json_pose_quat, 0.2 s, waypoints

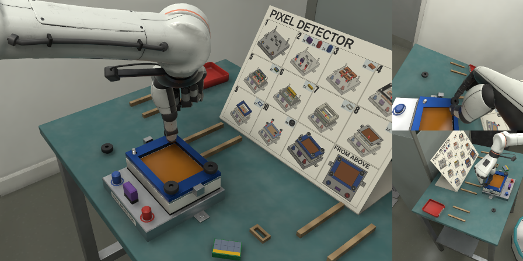R 577 -11 96, 1 -1 -100, 66 75 0, 9, tips 22 46 176, 22 88 178, 10 64 89, -15 61 79, -31 59 72. Base. Camera 68 -517 611, 61 52 -59, 64 -77 -2
{"arm": {"position": [0.577, -0.011, 0.096], "rotation": [0.008, 0.355, 0.935, -0.005], "gripper": 0.009, "thumb": [0.022, 0.046, 0.176], "index": [0.022, 0.088, 0.178], "middle": [0.010, 0.064, 0.089], "ring": [-0.015, 0.061, 0.079], "little": [-0.031, 0.059, 0.072]}, "base": [0.000, 0.000, 0.000]}

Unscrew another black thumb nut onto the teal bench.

{"arm": {"rotation": [0.000, 0.251, 0.968, 0.000], "gripper": 0.000, "thumb": [0.021, 0.054, 0.174], "index": [0.024, 0.078, 0.175], "middle": [0.010, 0.064, 0.088], "little": [-0.030, 0.059, 0.072]}}
